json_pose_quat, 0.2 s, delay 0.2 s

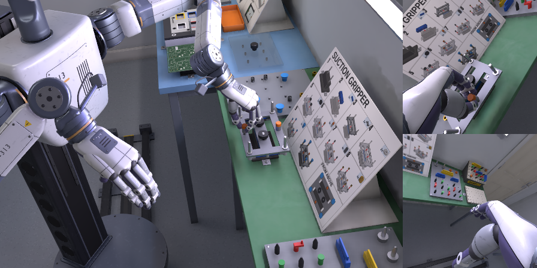R 478 -262 1129, 0 0 -100, 100 0 0, 96, tips 15 -12 123, 21 106 124, 4 106 125, -13 107 122, -28 104 102. L 506 222 912, 0 -2 -100, -99 -10 0, 9, tips 15 -34 124, 24 -58 126, 6 -58 125, -10 -43 58, -22 -41 52. Base. Camera 934 -709 1754, -40 65 -64, 89 45 -10
{"right": {"position": [0.478, -0.262, 1.129], "rotation": [0.000, 0.707, 0.707, 0.000], "gripper": 0.096, "thumb": [0.015, -0.012, 0.123], "index": [0.021, 0.106, 0.124], "middle": [0.004, 0.106, 0.125], "ring": [-0.013, 0.107, 0.122], "little": [-0.028, 0.104, 0.102]}, "left": {"position": [0.506, 0.222, 0.912], "rotation": [0.005, 0.742, -0.671, 0.006], "gripper": 0.009, "thumb": [0.015, -0.034, 0.124], "index": [0.024, -0.058, 0.126], "middle": [0.006, -0.058, 0.125], "ring": [-0.010, -0.043, 0.058], "little": [-0.022, -0.041, 0.052]}, "base": [0.000, 0.000, 0.000]}

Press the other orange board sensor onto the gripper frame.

{"left": {"position": [0.506, 0.221, 0.903], "gripper": 0.000, "thumb": [0.016, -0.038, 0.123], "index": [0.023, -0.054, 0.124], "middle": [0.006, -0.057, 0.124], "ring": [-0.010, -0.042, 0.059], "little": [-0.021, -0.041, 0.053]}}
